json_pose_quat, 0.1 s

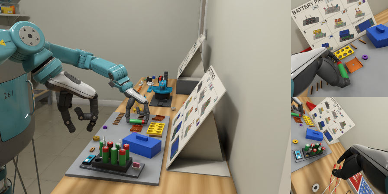R 441 -265 198, 0 0 -100, 97 25 0, 13, tips 15 27 124, 16 67 125, 6 43 74. L 545 204 33, -3 -30 -95, -99 10 0, 41, tips 15 -8 125, 15 -83 126, 6 -44 69. Camera 611 -827 442, -3 96 -28, 100 4 2
{"right": {"position": [0.441, -0.265, 0.198], "rotation": [0.001, -0.611, -0.792, 0.001], "gripper": 0.013, "thumb": [0.015, 0.027, 0.124], "index": [0.016, 0.067, 0.125], "middle": [0.006, 0.043, 0.074]}, "left": {"position": [0.545, 0.204, 0.033], "rotation": [0.112, 0.663, -0.733, 0.101], "gripper": 0.041, "thumb": [0.015, -0.008, 0.125], "index": [0.015, -0.083, 0.126], "middle": [0.006, -0.044, 0.069]}}

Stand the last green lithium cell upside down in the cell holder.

{"right": {"index": [0.015, 0.066, 0.125]}, "left": {"position": [0.531, 0.172, 0.049], "rotation": [0.112, 0.663, -0.734, 0.102], "gripper": 0.026, "thumb": [0.015, -0.017, 0.124], "index": [0.016, -0.075, 0.126], "middle": [0.006, -0.044, 0.067]}}
